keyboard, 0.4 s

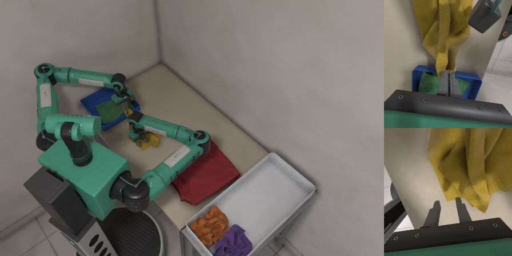R -293 1485 1051, 0 100 -1, 76 0 64, 34. L -391 1381 1224, 0 100 0, -77 0 -64, 2. Base. Camera 1543, 0 79 61, 100 0 0

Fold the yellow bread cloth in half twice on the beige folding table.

R> d1 L> d1 s1 x2
